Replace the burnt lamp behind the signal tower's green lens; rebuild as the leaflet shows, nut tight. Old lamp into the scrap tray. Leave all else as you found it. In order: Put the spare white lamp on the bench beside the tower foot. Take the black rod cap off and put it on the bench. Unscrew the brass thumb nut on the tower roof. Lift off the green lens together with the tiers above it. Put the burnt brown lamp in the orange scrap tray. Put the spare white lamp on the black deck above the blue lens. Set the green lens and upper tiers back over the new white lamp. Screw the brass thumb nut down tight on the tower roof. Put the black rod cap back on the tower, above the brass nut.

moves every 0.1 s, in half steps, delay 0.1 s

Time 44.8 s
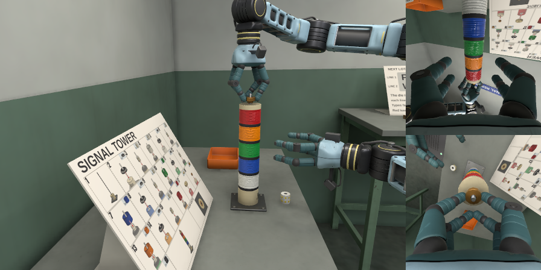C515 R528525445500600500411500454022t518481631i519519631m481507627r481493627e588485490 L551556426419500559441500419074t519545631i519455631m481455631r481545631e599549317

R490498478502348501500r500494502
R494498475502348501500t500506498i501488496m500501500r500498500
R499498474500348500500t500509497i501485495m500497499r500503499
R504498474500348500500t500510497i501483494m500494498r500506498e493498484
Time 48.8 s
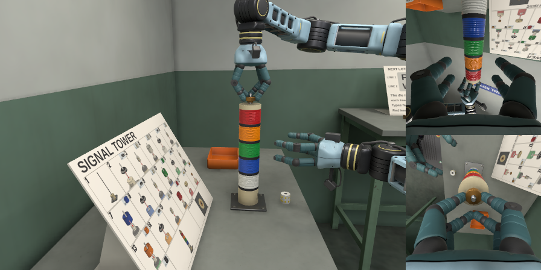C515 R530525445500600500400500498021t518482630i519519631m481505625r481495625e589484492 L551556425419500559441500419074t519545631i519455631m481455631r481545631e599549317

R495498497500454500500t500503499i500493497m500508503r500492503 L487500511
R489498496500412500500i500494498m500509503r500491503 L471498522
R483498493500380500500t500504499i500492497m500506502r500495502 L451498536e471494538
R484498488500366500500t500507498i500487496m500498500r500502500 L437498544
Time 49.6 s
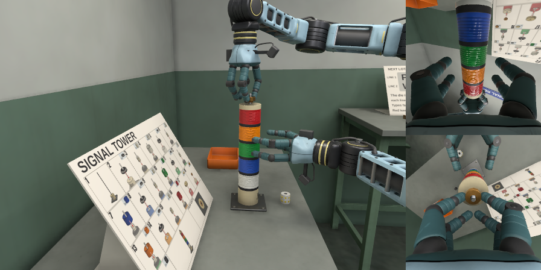C515 R526525443500600500457500410022t519481630i519519631m481507626r481493626e586485487 L536556436419499558442500419074t519545631i519455631m481455631r481545631e592547330

R503496476500362500500t500514495i500476490r500508497 L472498521t500487500i500512500m500512500r500488500
R507496476499364502500m500493497 Lt500488500m500512500r500488500
R511496477499364502500 Lt500495500i500511500m500510500r500490500
R517498480500364500500 Lt500501500i500501500m500499500r500499500
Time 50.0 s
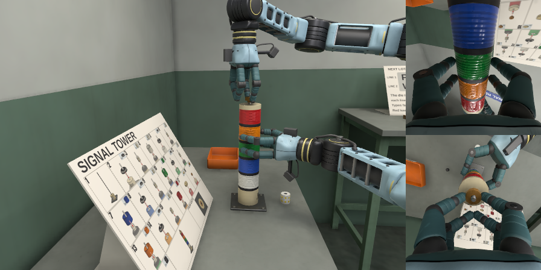C515 R526525439500600500536500407022t519481630i519519631m481506626r481494626e585485485 L531556440419499559441500419055t519535631i519464631m481464631r481535631e590546333

R519498483502362501500i500478491m500494497r500506497e498498496 Lt500494499i500509499m500509499r500491499
R521498487502362501500t500513495i500479491m500495497r500505497 Lt500486497i500518496m500519496r500481496
R524498491500362500500t500512496i500480492m500495498r500504498 Lt500481496i500526493m500527493r500473493
R524498495500364500500i500481492m500496498r500503498
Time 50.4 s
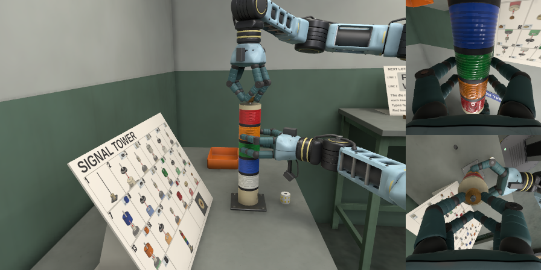C515 R528525436500600500593500462022t519481630i519519631m481507626r481494626e586485486 L531556440419500559441500419052t519534630i519465631m481465631r481534631e590547333

R523498500500364500500 Li500525494
R523498504500372500500i500480492m500495498r500504498e506500513
R517492503500408500500
R511488502
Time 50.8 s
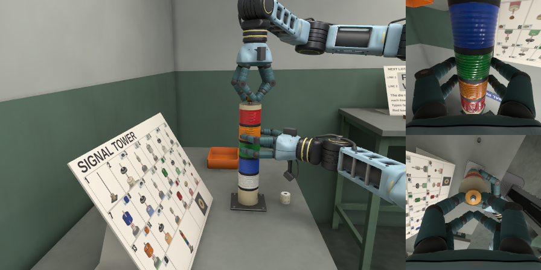C515 R532525437500600500592500539022t519481630i519519631m481507626r481494626e587486488 L531556440419500559441500419052t519534630i519466631m481466631r481534631e590546333

R504488500500484500500
Rt500511496i500482493m500498499r500502499
Rt500506498i500489496m500504501r500496501
Rt500505499i500491497m500506502r500494502
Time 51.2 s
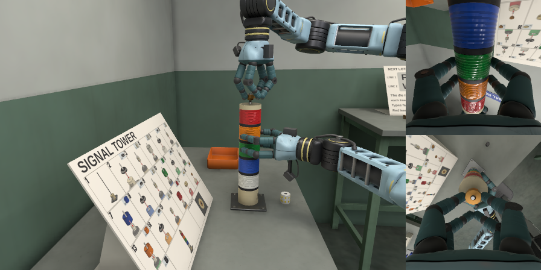C515 R533524437500600500586500551022t519481630i519519631m481507626r481494626e587485488 L531556440419500559441500419052t519534630i519466631m481466631r481534631e590546333

Rm500505502r500495502
Rt500506498i500490497m500502501r500498501
Rt500507498
hold
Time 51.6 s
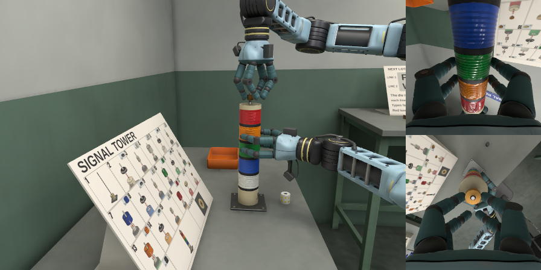C515 R533524437500600500586500550023t519480631i519519631m481511628r481489628e587485488 L531556440419500559441500419052t519534630i519466631m481466631r481534631e590546333

hold
L503496499
Rt500505499i500492498 L503492499
Rt500502500i500497499 L501488498
Rt500499500i500501500m500501500r500499500 L501486498500500500500
